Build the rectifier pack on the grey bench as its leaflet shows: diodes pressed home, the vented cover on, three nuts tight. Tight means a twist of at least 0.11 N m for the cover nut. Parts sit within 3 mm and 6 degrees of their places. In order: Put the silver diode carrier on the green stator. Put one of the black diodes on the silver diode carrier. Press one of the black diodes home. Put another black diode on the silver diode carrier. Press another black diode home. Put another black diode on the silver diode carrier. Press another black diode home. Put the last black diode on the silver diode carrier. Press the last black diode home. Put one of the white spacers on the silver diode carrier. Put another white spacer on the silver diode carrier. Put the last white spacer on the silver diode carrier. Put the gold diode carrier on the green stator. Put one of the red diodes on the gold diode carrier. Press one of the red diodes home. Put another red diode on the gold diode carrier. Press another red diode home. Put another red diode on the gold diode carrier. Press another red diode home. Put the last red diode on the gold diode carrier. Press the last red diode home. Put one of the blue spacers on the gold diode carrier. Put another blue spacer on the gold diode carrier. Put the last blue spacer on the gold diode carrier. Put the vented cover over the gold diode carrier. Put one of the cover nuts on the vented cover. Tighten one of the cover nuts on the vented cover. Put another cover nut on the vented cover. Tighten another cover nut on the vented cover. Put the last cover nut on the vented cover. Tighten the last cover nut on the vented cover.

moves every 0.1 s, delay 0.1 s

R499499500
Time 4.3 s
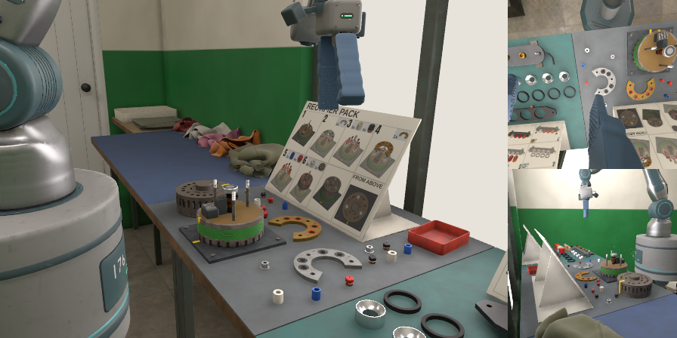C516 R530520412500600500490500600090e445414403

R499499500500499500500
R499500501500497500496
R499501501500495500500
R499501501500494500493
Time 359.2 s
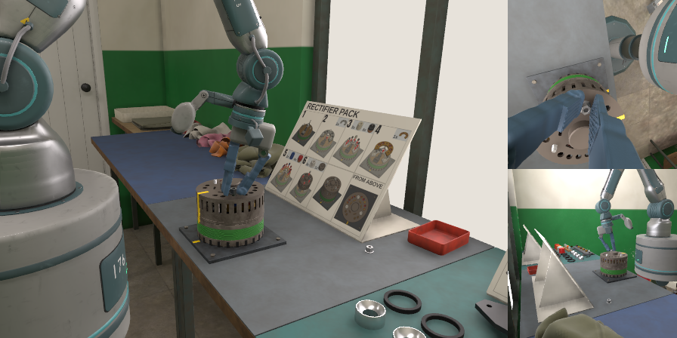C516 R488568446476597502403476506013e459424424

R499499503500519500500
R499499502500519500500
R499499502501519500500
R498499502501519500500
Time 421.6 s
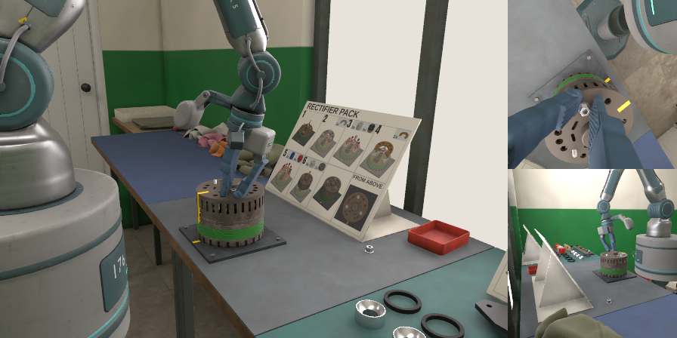C516 R487569447475596510411473538016e460424421

R500499497500481500500
R500499497500482500500
R500499497500482500500
R500498498500482499500
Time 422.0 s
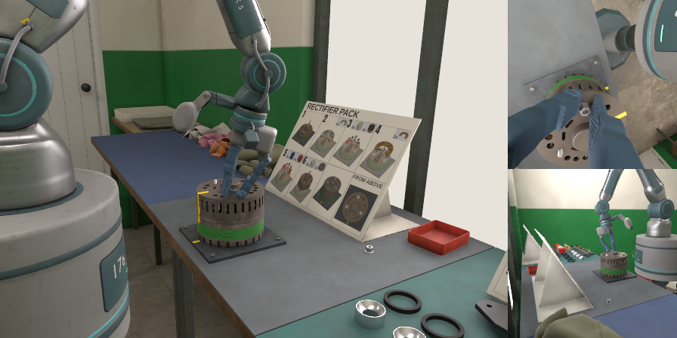C516 R487569446473596503404473512016e461425423

R501498498500482499500
R501499498500482500500
R501499497500481500500
R501499497500481500500
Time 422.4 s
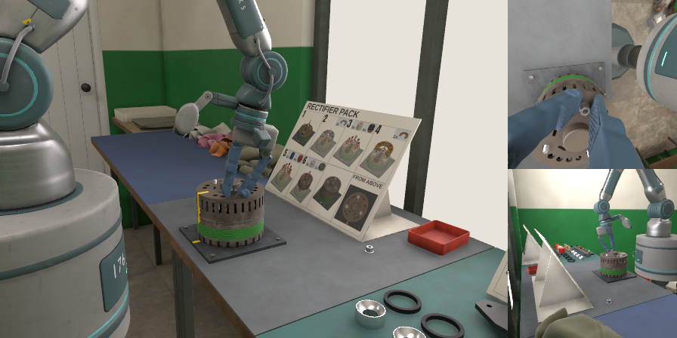C516 R488569445474596496405473485016e461425425

R501499498500482500500
R501499498500482500500
R502499498500482499500
R502499498500482499500
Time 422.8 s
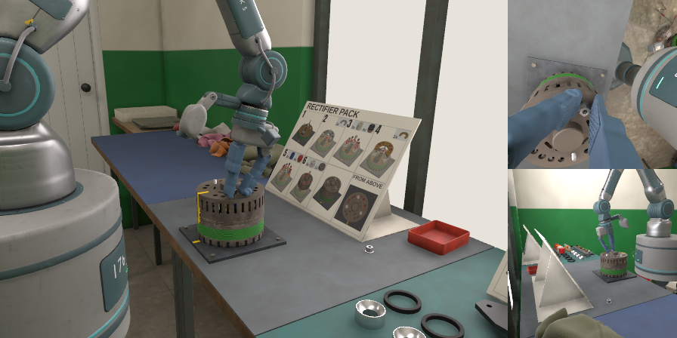C516 R489569444476596489413473459016e460426427

R501499499500481500500
R501500499500481500500
R501500498500482500500
R501499498500483499500
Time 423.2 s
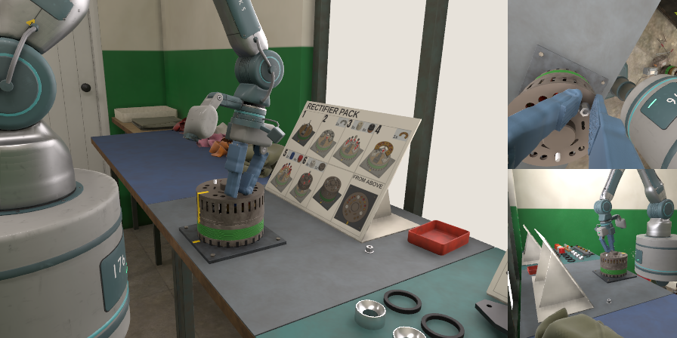C516 R490569444480596483427474437016e460426429

R501499499500485499500
R501499499500489500500
R500499499500494500500
hold
